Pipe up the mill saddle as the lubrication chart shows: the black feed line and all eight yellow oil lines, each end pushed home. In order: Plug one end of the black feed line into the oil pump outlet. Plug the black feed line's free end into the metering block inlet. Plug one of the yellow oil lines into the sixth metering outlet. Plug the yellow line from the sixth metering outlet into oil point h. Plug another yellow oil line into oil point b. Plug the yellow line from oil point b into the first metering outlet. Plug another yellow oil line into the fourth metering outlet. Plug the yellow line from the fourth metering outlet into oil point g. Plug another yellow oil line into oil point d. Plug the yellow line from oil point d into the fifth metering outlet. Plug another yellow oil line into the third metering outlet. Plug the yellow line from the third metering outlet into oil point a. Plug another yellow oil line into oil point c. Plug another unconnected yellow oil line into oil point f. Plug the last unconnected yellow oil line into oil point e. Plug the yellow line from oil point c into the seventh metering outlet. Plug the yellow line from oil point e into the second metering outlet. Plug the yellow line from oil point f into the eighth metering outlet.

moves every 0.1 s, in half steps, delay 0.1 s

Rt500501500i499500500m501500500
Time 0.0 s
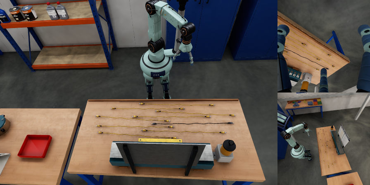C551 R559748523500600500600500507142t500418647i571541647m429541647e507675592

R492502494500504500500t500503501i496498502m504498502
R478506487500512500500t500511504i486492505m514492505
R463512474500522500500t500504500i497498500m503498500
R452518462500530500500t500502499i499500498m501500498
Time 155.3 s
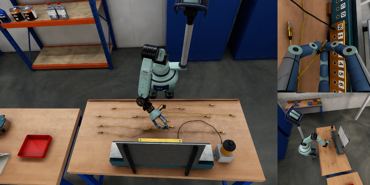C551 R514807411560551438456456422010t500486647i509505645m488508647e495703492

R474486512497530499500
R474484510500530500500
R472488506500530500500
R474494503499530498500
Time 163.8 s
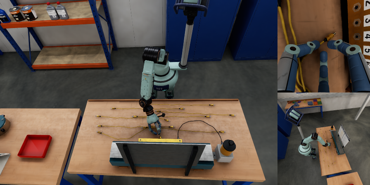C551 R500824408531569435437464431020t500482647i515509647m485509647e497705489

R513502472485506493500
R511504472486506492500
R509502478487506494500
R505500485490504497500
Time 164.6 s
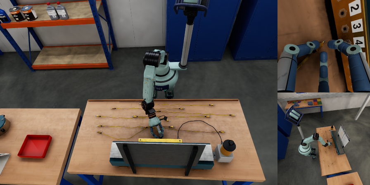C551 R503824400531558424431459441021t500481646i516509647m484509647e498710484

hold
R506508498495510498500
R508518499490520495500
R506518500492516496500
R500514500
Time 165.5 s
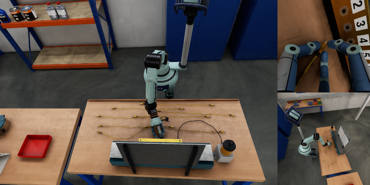C551 R504826399524553418424458450018t500484645i516509647m486510646e499713482

Rt500500501i498499500m500498500
R499508498t500500499i496498497m503496497
Rt500501499i496497497m504495497
Rt500502499i495497497m505495497
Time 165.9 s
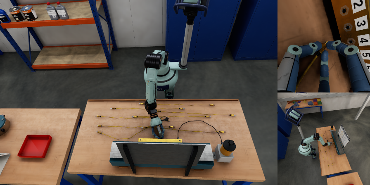C551 R504826399524553418424458450012t500487645i512507646m488509646e499713481

Ri497498499m504495498
hold
hold
R499502498
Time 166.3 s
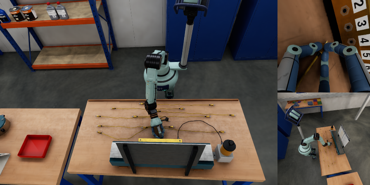C551 R504827399524553419424458450007t500488645i507504644m489509646e499713481

R500496500501502502500
R500490500501504502500
R500484500500508500500i501500501m502495499
R499478503500514500500i501501501m501496499
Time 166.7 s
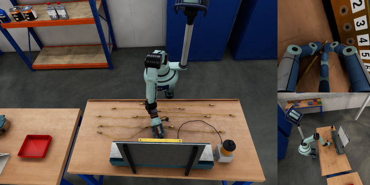C551 R504826399523553418424458451007t500486646i507504644m490509646e500712482

R499474504500518500500
R499470503498520501500
R498472501498522501500
R497472497500524500500
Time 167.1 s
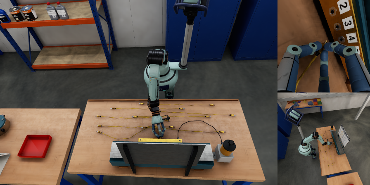C551 R504820400512553416418457461008t500486646i508505645m489508646e504707485

R498476494500522500500
R497480492500518500500t500501500m503498499
R497484492500514500500m502499499
R500488494t500496502i503501502m498502501
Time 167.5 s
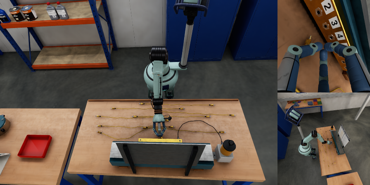C551 R503815399499552415413458475005t500489645i508505645m491505645e509703488

R501492496t500498502i504502502m497502502
Rt500499501
R499500498
hold
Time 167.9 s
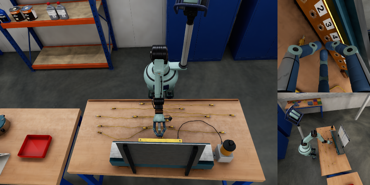C551 R503813398496552415412458477010t500486647i511506646m489506647e510702489

hold
R491490512500506500500t500498500i502501500m498501500
R482478526500514500500t500495500i505502500m495503500
R468468535501524497500i504502500
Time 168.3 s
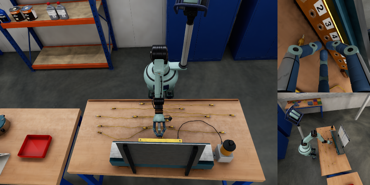C551 R502812398495553415412458479012t500486647i512507647m488507647e510701490

R456466537501530497500m497502500
R446472533502532499500
R437482525502534499500
R433486520502534499500
